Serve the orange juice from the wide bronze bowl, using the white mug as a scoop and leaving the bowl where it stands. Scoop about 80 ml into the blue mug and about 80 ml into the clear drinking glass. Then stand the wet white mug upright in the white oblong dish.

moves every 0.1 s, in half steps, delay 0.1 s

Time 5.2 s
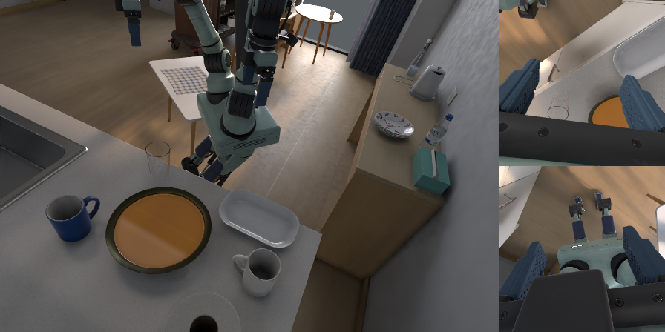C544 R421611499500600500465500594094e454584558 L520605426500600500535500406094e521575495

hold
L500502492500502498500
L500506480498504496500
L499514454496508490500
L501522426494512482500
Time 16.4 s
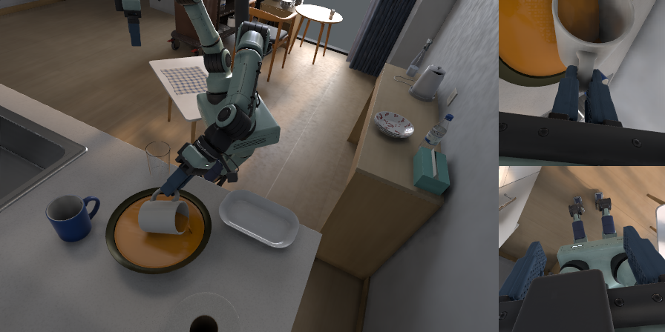C544 R421611499500600500465500594094e454584558 L473643364441570460467433433014e516582460

L500478500494502474500
L500474502494502470500
L502476500494500472500
L502478500494500478500
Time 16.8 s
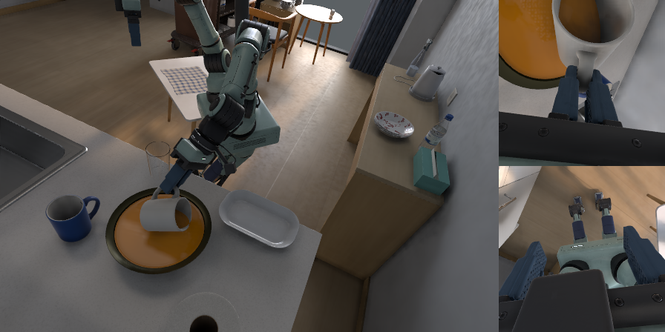C544 R421611499500600500465500594094e454584558 L473640364451576458457437435014e515582461

L502484500496500486500
L500488500
L500492500
L500494500498500500500
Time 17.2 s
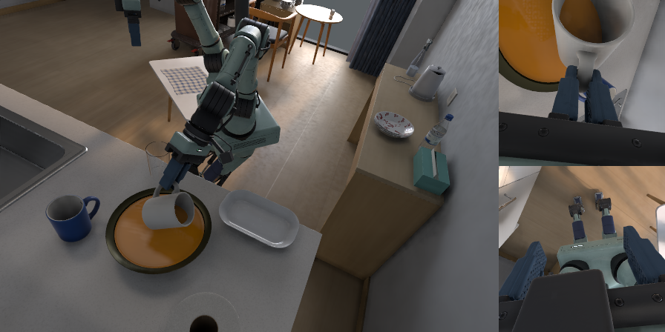C544 R421611499500600500465500594094e454584558 L473637364459580456451440437014e515581462

hold
L502494500
hold
L502494500
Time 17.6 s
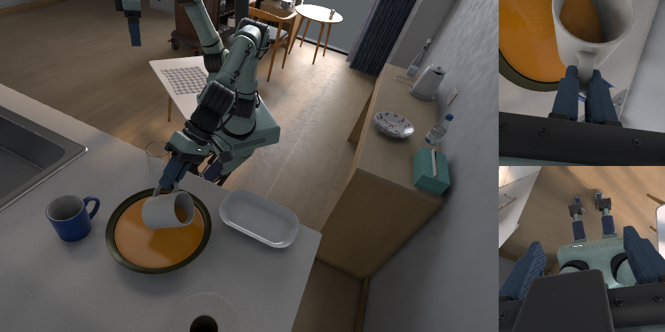C544 R421611499500600500465500594094e454584558 L473637364459580456450440437014e515581462

L500494500
L500494500
L500494500
hold
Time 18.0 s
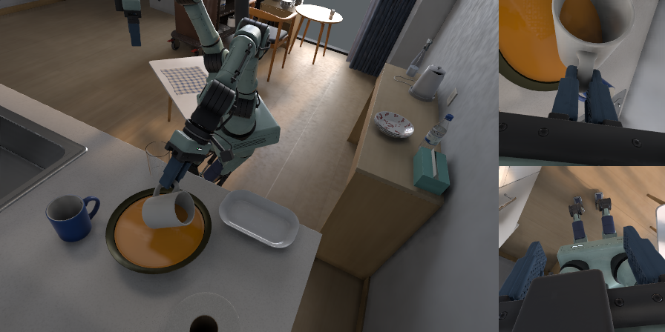C544 R421611499500600500465500594094e454584558 L473636364459580456451440437014e515581462

L500494500
hold
L500494500
hold
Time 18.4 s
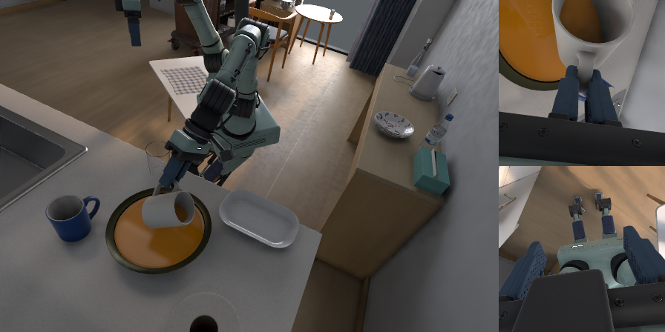C544 R421611499500600500465500594094e454584558 L473636364459580456451440437014e515581462

L500494500
hold
hold
hold
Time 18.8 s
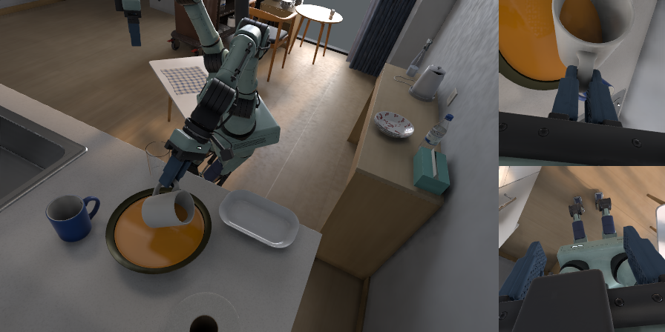C544 R421611499500600500465500594094e454584558 L473635364459580456450440437014e515581462

hold
hold
hold
hold
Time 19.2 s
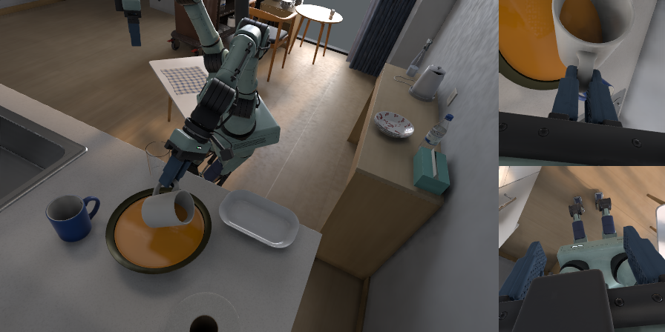C544 R421611499500600500465500594094e454584558 L473635364459580456450440437014e515581462

hold
hold
hold
hold
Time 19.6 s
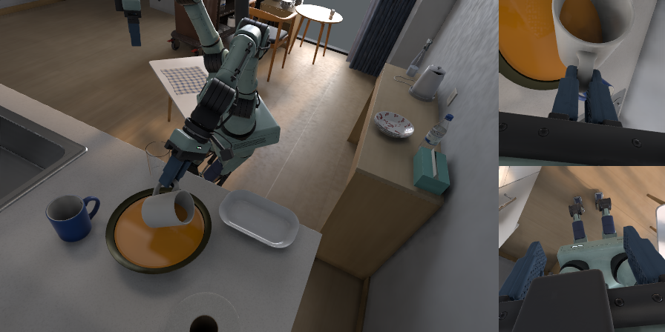C544 R421611499500600500465500594094e454584558 L473635364459580456451440437014e515581462

hold
hold
hold
hold
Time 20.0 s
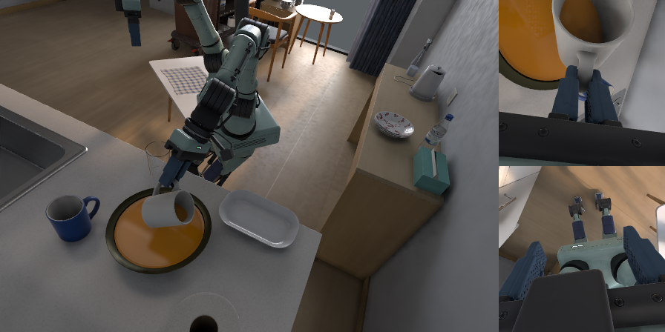C544 R421611499500600500465500594094e454584558 L473635364459580456450440437014e515581462

hold
L500488502
L498478502498502498500
L488458504498506494500
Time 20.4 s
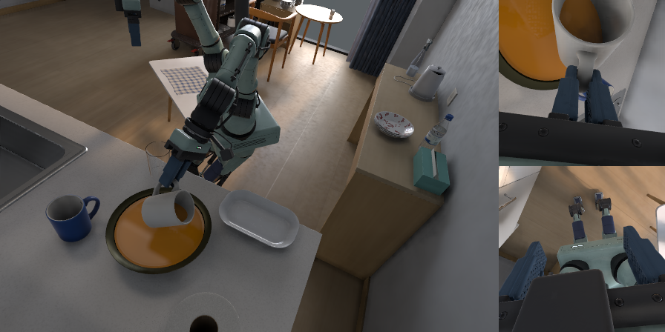C544 R421611499500600500465500594094e454584558 L473635364459580456450440437014e515581462

L474446506496508490500
L448440513494514484500
L420442517494518478500
L396454523492522476500
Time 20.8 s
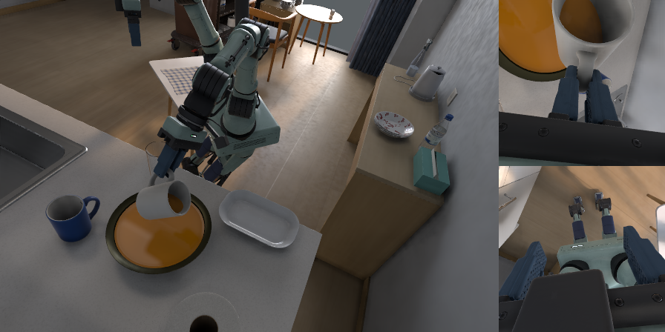C544 R421611499500600500465500594094e454584558 L469627365462582457444443440014e514581462

L384466523492522476500
L376482525492522484500
L372492525494522490500
L370504526496524496500
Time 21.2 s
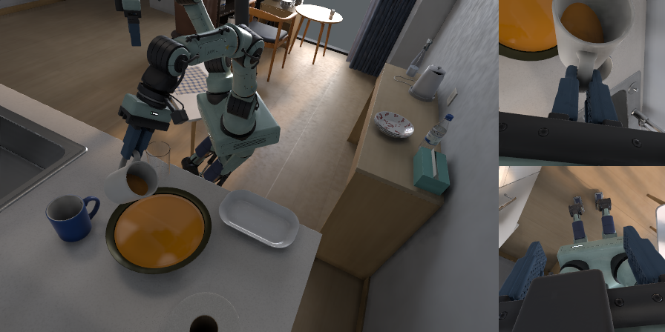C544 R421611499500600500465500594094e454584558 L450621369469586459429450450014e509586454

L370512526498524500500e445548449
L370522526500526506500
L374528523504526512500
L384536521508524518500
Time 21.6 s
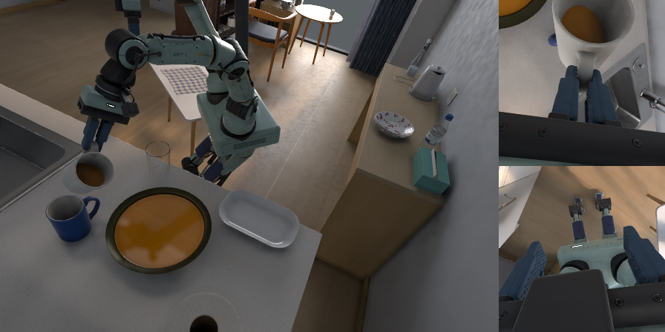C544 R421611499500600500465500594094e454584558 L426623374465586463422451462014e500594445

L400540517512522522500
L426544511512518522500
L450542505512516518500
L474534502508510512500
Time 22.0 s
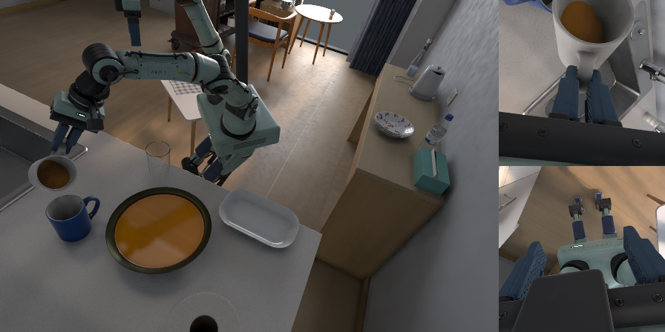C544 R420611499500600500465500594094e454584558 L408630377450583475423444469014e492602439

L488524500504506506500
L496512500500504504500
hold
hold
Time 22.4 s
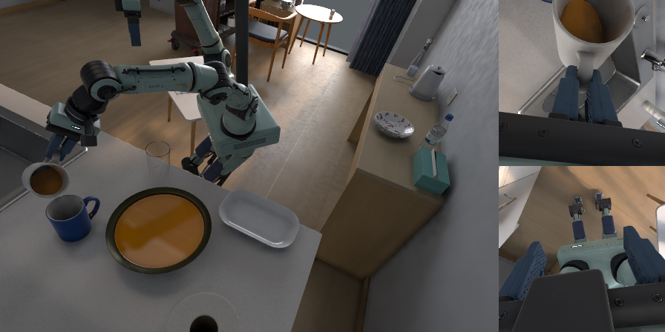C544 R421611499500600500465500594094e454584558 L404636377445581481424442471014e492605436

hold
hold
hold
hold
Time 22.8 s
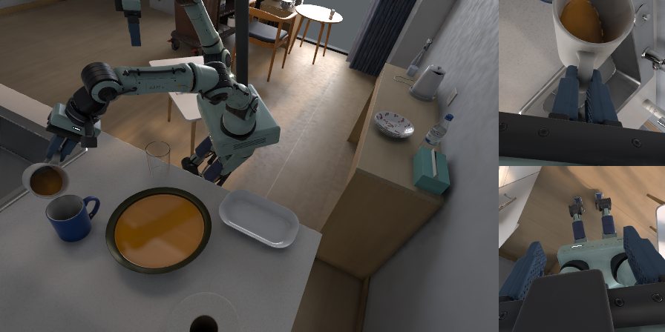C544 R421611499500600500465500594094e454584558 L404636377445581481424442471014e492605436

hold
hold
L502496498504500508500
L506494496512500516500
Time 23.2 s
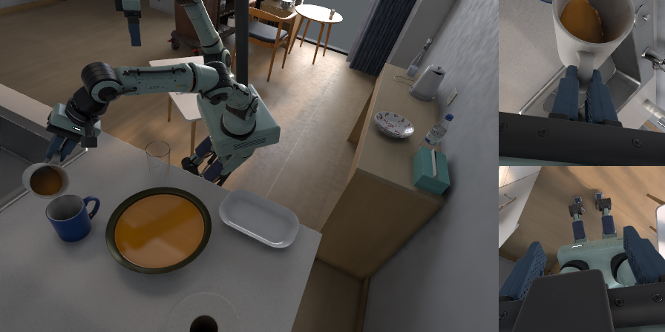C544 R421611499500600500465500594094e454584558 L404636377445581481424442471014e492605436

L510492494516500522500
L510492492516500522500
L510492492514500520500
L508492494514500520500
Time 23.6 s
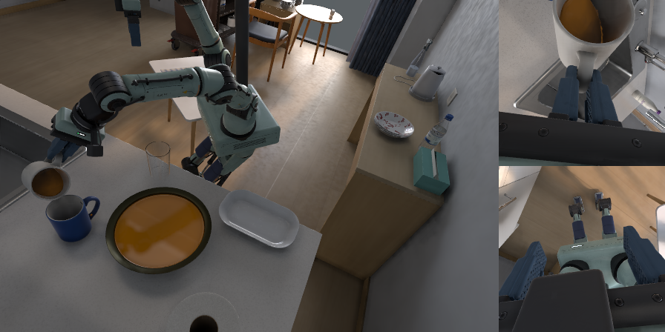C544 R421611499500600500465500594094e454584558 L405635376436576488431437466014e496606434

L508492494514500518500
L510492494514498518500
L510492492514498518500
L510494492514500518500
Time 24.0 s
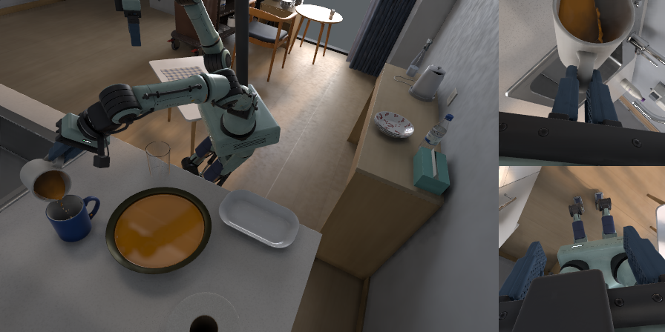C544 R421611499500600500465500594094e454584558 L407634375428569495438433460014e500607432

L510494492512500518500
L510492490512500518500
L512492490512500520500
L514492490514500520500
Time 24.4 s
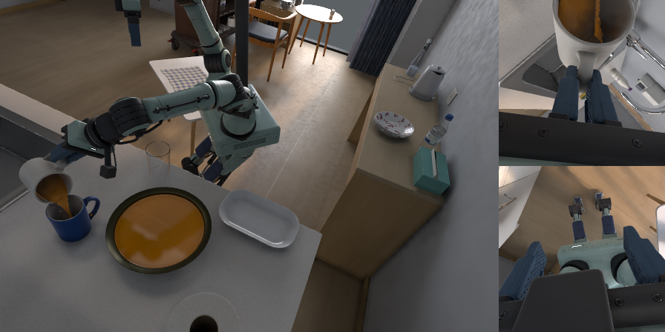C544 R421611499500600500465500594094e454584558 L409633374421562500445430453014e503609430

L516492488516500520500
L518492486516500520500
L518490484516500522500
L518492486516500524500
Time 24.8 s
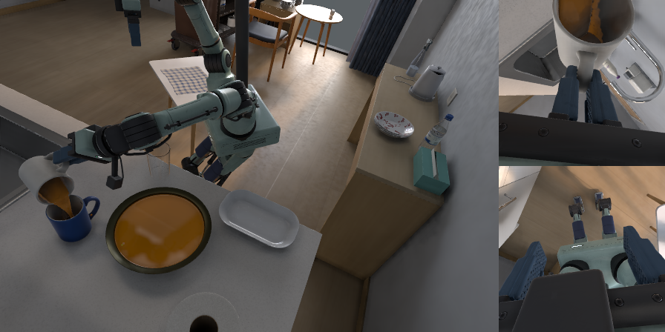C544 R421611499500600500465500594094e454584558 L411632372415552506453429447014e507612427

L518490486516500522500
L516492488514500520500
L512492490512500516500
L510496492510500512500
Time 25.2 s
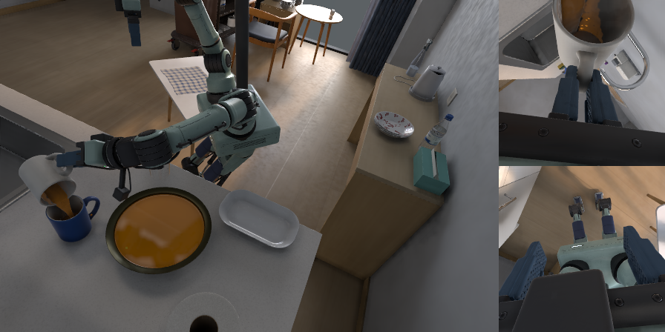C544 R421611499500600500465500594094e454584558 L414631369409539511462430440014e511616424

hold
L502496498
L502488500498498500500
L504480502496498498500
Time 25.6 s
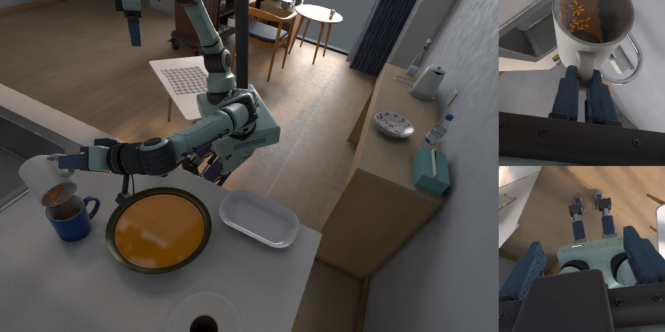C544 R421611499500600500465500594094e454584558 L416630368407535512466431436014e512618423

L512470502490496490500
L520468504484496482500
L530470504478494474500
L538478504476494468500
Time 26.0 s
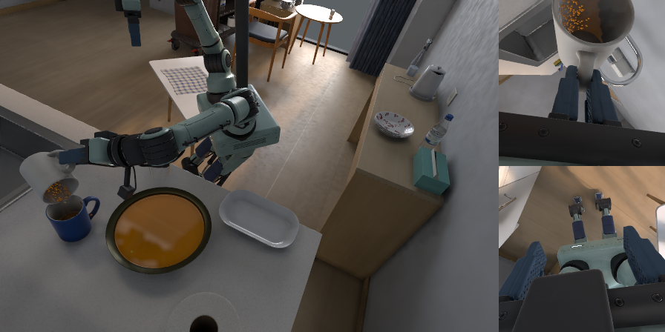C544 R421611499500600500465500594094e454584558 L417626368409541509463430439014e512614425

L548486501474492466500
L558492499474492464500
L578502497474490466500
L598512495478490470500
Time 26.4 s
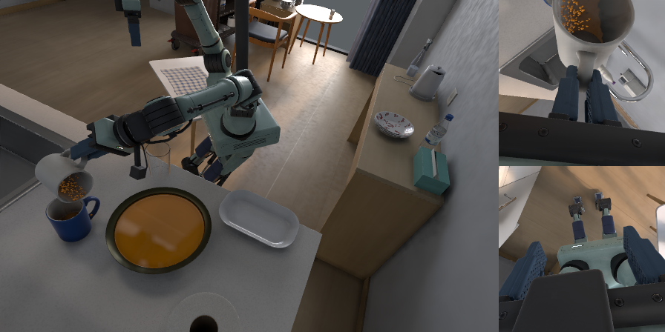C544 R421611499500600500465500594094e454584558 L425624369419559497451430448014e512604432

L616520489486490480500
L624526487494488490500
L628532483500488498500
L626536483502488504500
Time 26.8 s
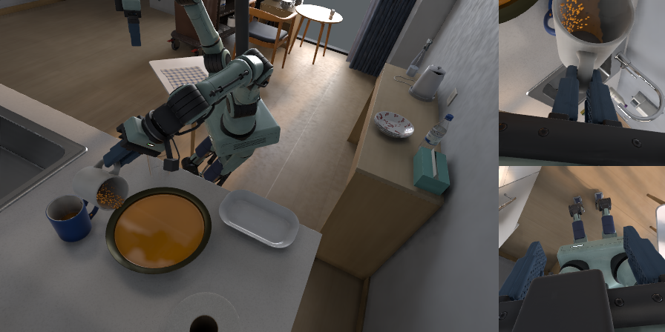C544 R421611499500600500465500594094e454584558 L444627367429569486444433452014e519594442

L624538481506488512500e538488520
L618538481508488518500
L604536483510490522500
L584532487510492524500e536512492
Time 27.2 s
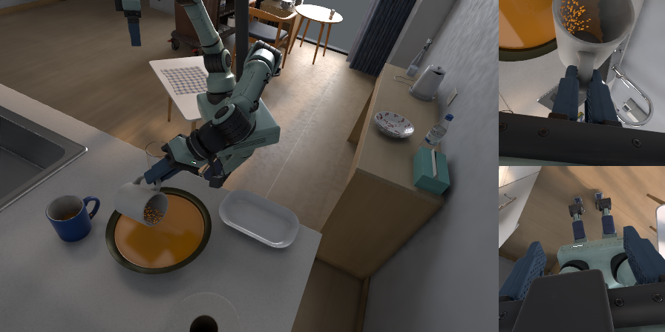C544 R421611499500600500465500594094e454584558 L466633364427566482452431445014e525590447

L556526491508492518500e524510492
L534520494506494512500e510506494
L516512498e504502498
hold
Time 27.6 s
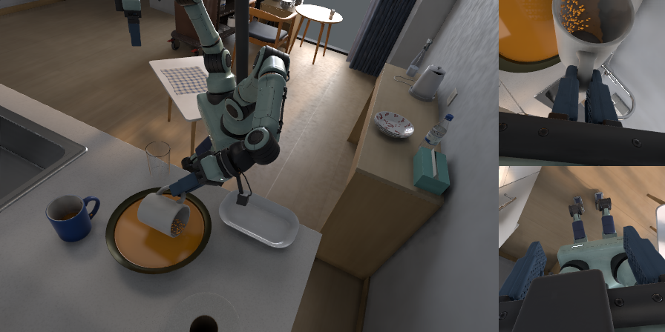C544 R421611499500600500465500594094e454584558 L478639362420558482463430439014e530592446

hold
hold
hold
hold
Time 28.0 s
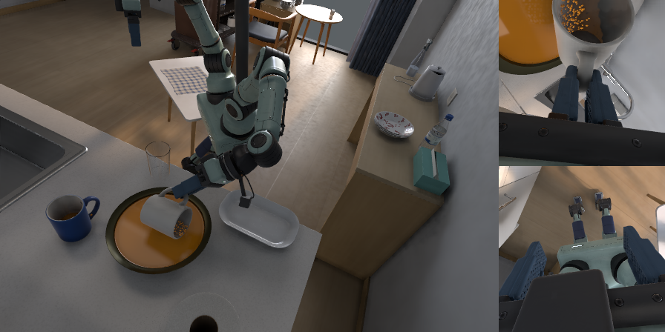C544 R421611499500600500465500594094e454584558 L479640362420557482463430439014e531592446

L500514500
L500530500
L500544500
L500544500
